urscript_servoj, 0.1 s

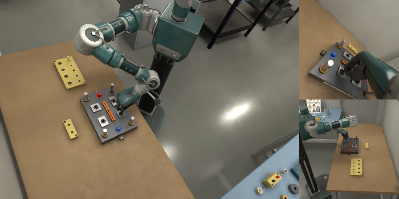R joints 97 21 -118 127 56 -105 144, 426 -65 89, 7 -14 -99, 80 -58 14, 0, tips 15 42 124, 23 50 126, 6 53 125, -10 41 63, -21 39 57. Torso joints 732. Base. Camera 934 80 980, -58 -4 -81, -37 91 21
servoj([1.6926, 0.3669, -2.0604, 2.2215, 0.9748, -1.8375, 2.5063])
rq_move(255)
set_thumb([0.015, 0.042, 0.124])
set_index([0.023, 0.050, 0.126])
set_middle([0.006, 0.053, 0.125])
set_ring([-0.010, 0.041, 0.063])
set_little([-0.021, 0.039, 0.057])
set_torso([0.732])
set_base([0.000, 0.000, 0.0000])

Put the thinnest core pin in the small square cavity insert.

servoj([1.6934, 0.3652, -2.0680, 2.2197, 0.9728, -1.8303, 2.5107])
rq_move(254)
set_thumb([0.015, 0.043, 0.124])
set_index([0.023, 0.049, 0.125])
set_middle([0.006, 0.052, 0.125])
set_little([-0.021, 0.039, 0.058])
set_torso([0.733])
set_base([0.000, 0.000, 0.0004])
